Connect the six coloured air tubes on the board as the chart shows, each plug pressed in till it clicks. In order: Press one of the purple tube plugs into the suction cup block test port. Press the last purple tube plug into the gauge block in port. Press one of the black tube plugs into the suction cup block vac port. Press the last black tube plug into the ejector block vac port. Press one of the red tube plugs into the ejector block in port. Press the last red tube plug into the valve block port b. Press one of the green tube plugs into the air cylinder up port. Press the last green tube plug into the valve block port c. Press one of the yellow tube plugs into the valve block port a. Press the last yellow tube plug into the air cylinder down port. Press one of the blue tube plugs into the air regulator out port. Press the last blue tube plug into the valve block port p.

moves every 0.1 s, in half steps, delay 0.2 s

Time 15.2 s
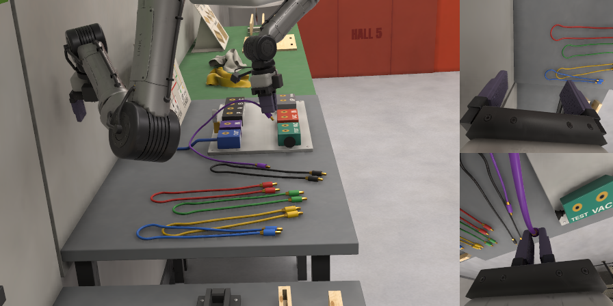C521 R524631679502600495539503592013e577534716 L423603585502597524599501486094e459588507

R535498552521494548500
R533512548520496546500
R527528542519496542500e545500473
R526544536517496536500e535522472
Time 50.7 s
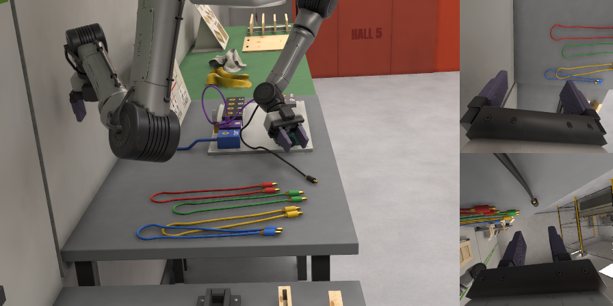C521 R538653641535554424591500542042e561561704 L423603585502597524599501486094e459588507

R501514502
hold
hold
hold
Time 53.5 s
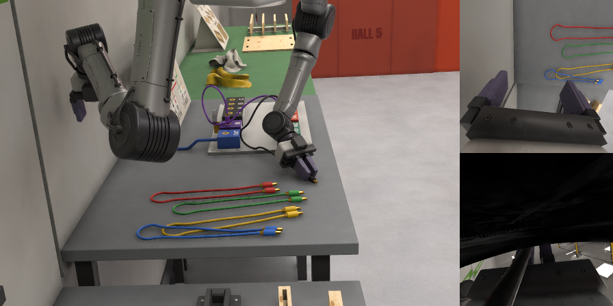C521 R546665627540553425588500547013e558572694 L423603586502597524599501486094e458588507

R500434504507498505500e513454545
R499408510512498509500e521434559
R497390524522496515500
R498384538529496520500
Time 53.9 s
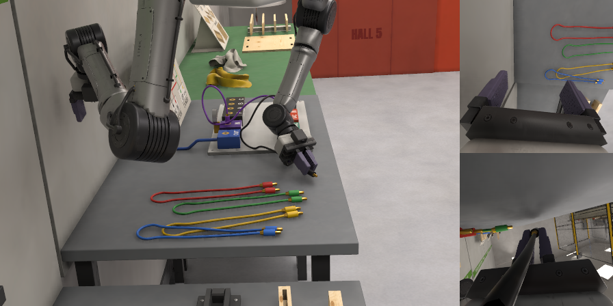C521 R546658627539556427588500548013e560567699 L423603585502597524599501486094e458588507

R497390557536496524500
R496400575539496526500
R494414597541494530500
R493428613541494530500
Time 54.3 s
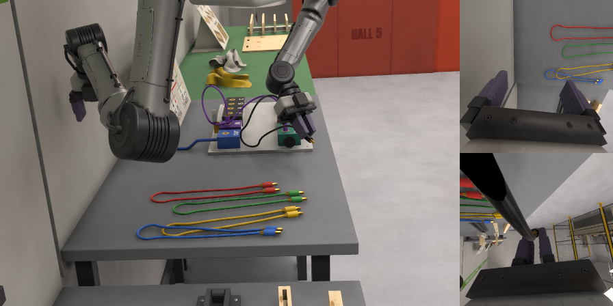C521 R545636635532574441586503550013e569549711 L423603585502597524599501486094e458588507

R493446625542494527500
R490460633543494529500
R491474637543494529500
R491484642543494529500
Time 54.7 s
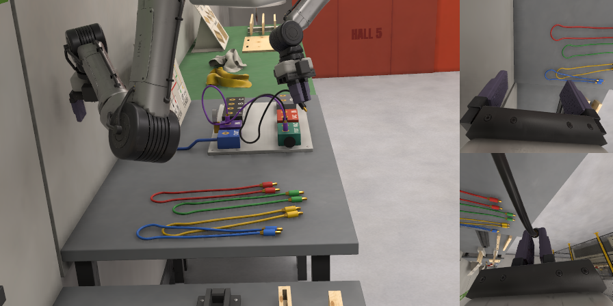C521 R543619660515594470583505555013e589523714 L423603586502597524599501486094e458588507

R492494643543494529500
R491504646543494529500
R492516643543494529500
R490528640543494529500
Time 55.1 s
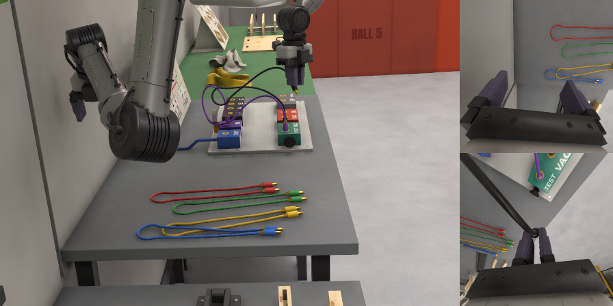C521 R542616685497600496580505559013e597514711 L423603585502597524599501486094e458588507

R491542635543494529500
R493556625540494528500
R494574601534496525500
R495590578527496520500e452574512
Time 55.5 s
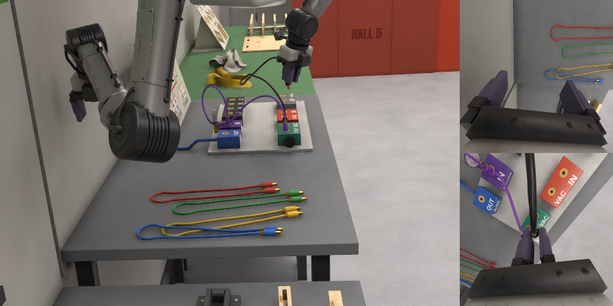C521 R540623717474593527577502564013e598515711 L423603585502597524599501486094e458588507

R496592548517498511500e450576509
R498582526509500504500
R500560509
R501534502
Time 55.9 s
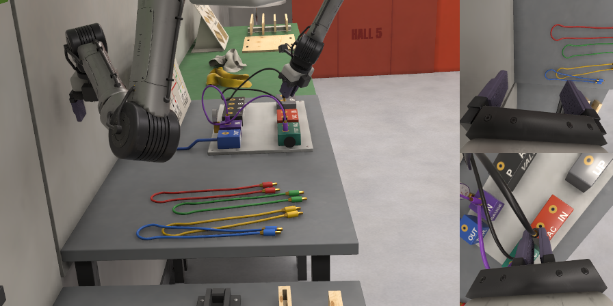C521 R538640731463583541575500566013e589529712 L423603585502597524599501486094e459588507

R501514502
R501504502
hold
hold
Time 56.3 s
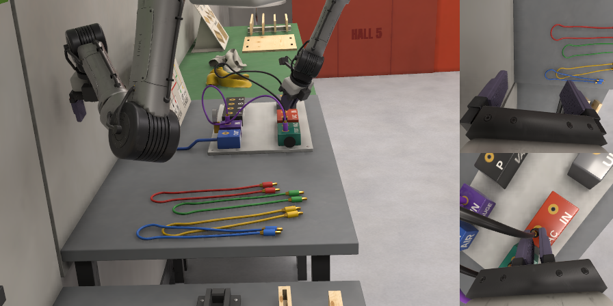C521 R538646731463583542575500566013e587532712 L423603585502597524599501486094e458588507

hold
R500506500
R500512500
R500516500
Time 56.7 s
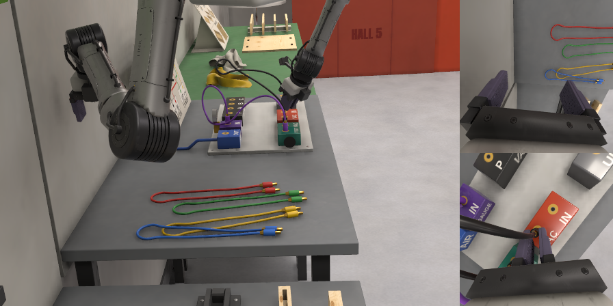C521 R539646731463583542575500566013e587532712 L423603585502597524599501486094e459588507

R500516500
R500514500
R499512498
hold
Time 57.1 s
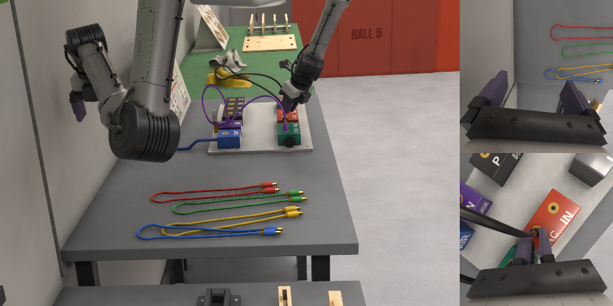C521 R539649731463583542575500566013e586535712 L423603585502597524599501486094e459588507

hold
hold
R500510496497500499500
R501516493495498498500
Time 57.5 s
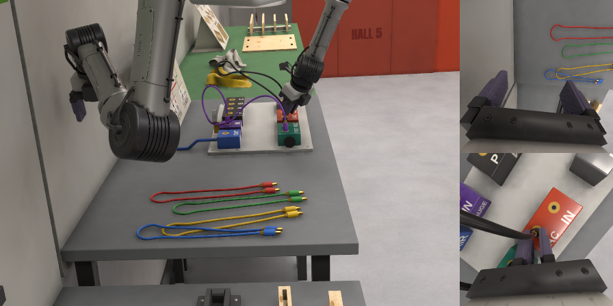C521 R538650731463583542575500566013e585536711 L423603586502597524599501486094e459588507

R500518491494498497500
R500514491493500495500
R498514492492500493500
R498514492490500494500
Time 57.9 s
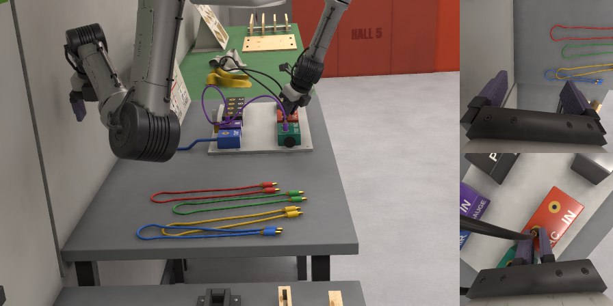C521 R538652731463584541575500567013e585537711 L423603586502597524599501486094e459588507

R500514491498498501500
R502512487507498508500
hold
R500510491497500499500
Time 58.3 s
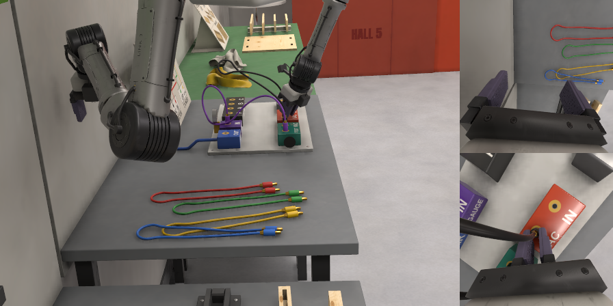C521 R538653731464584540575500567013e585538711 L424603586502597524599501486094e459588507

hold
hold
hold
hold
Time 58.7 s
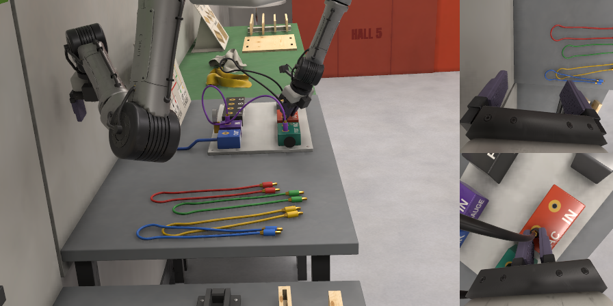C521 R539653731464583541575500566013e585538711 L423603586502597524599501486094e459588507

hold
hold
R500506496497500499500
R500500500500500500511
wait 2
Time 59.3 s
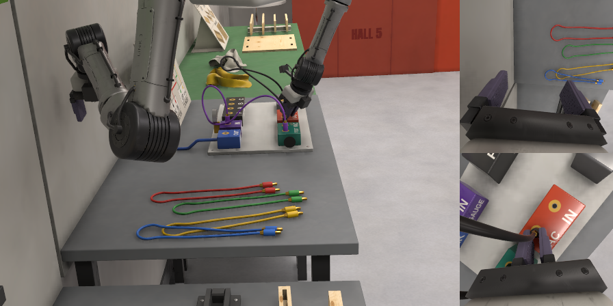C521 R539653731464583541575500566013e585538711 L423603586502597524599501486094e459588507

hold
hold
hold
hold
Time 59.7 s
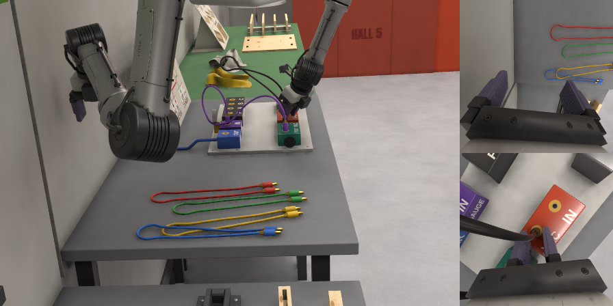C521 R539653731463583541575500566024e585538711 L423603585502597524599501486094e458588507

R502494499
R504484495
R508464493
R509446491500500500518
R508420493
R503398494
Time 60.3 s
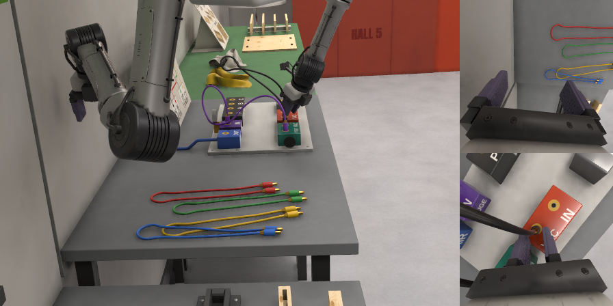C521 R540648730464583541575500566024e589532711 L423603585502597524599501486094e458588507

R497386486499496494500
R488390470495492487500
R477412442488488474500
R467436415485482465500
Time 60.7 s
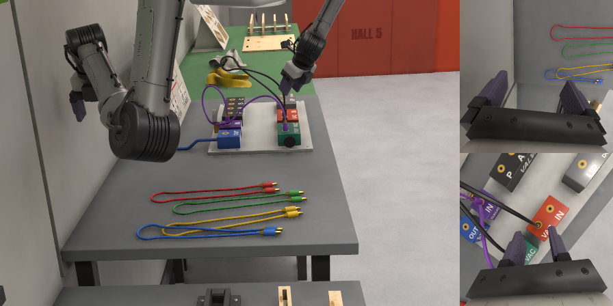C521 R540627728466585540574498567042e598515710 L424603586502597524599501486094e459588507

R458464389483478457500
R454482375481476453500e448540526
R454498370480476451500
R451504372481474449500
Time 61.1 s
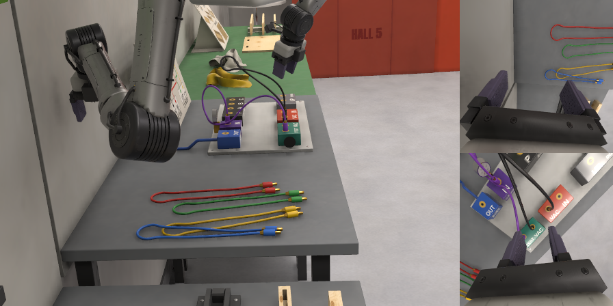C521 R534615709485595528563487576042e595515712 L424603586502597524599501486094e458588507

R454510370481474449500
R452512369480476451500
R452516371480476451500e340600503
R452522374482476451500
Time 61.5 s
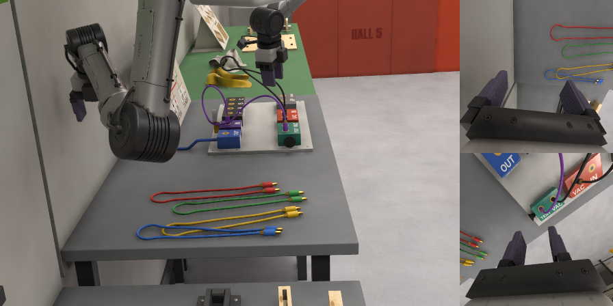C521 R524615683515598515543480588042e572533718 L423603585502597524599501486094e458588507

R453524375482476451500
R454528375481476449500
R455532376482476451500
R455538379480476451500e358578407
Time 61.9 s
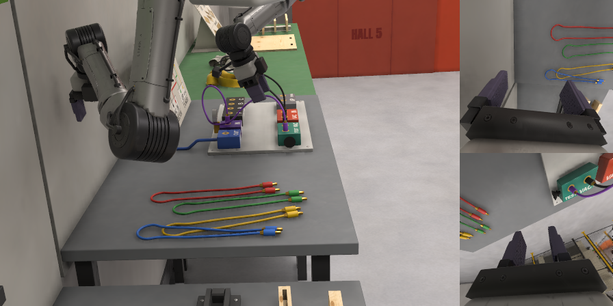C521 R516619661542591509523481595042e546548715 L423603586502597524599501486094e458588507

R459548388481476453500e360556398
R460560397482478455500e378554384
R464576413486482462500
R475592429488486470500
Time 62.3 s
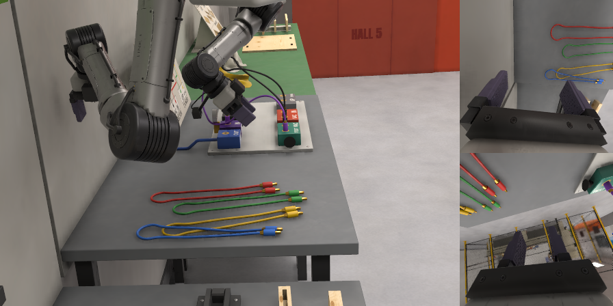C521 R506628633572569508497491600042e510567690 L423603586502597524599501486094e458588507

R486600458493492483500
R491600480496496493500
R495580496
R500554500
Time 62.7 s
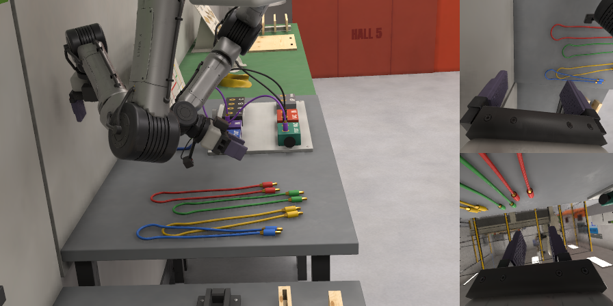C521 R501647620583554510488500599042e503578668 L423603585502597524599501486094e458588507

R501526502
R501510502
hold
hold
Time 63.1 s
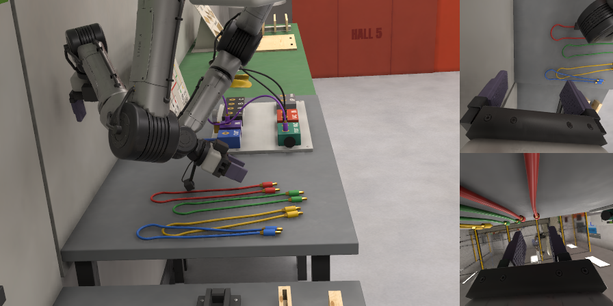C521 R501657620583554510488500599042e503580663 L423603585502597524599501486094e458588507

hold
R510502501500500500482
R523504504500502500500
R541506508
R552508508501504502500e528502526
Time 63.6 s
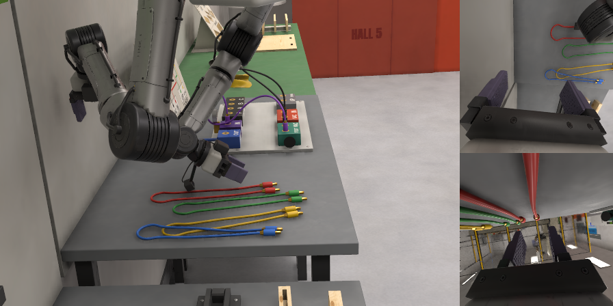C521 R501657620583555510488500599042e504580663 L423603585502597524599501486094e458588507

R557510508
R551512506500504500500
R537516505
R523520504500502500500
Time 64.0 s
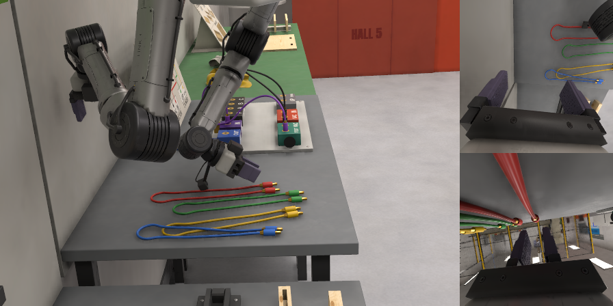C521 R511659622583555509490500599024e509580668 L423603585502597524599501486094e459588507

R508522502
R501520502
R499516498
R499512498
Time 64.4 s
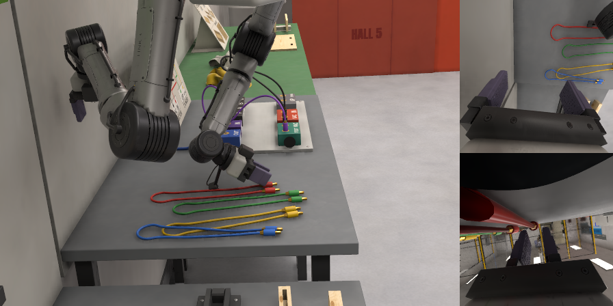C521 R516663623583555507491500600024e513582667 L423603585502597524599501486094e459588507

hold
hold
R500502500501500502476
hold
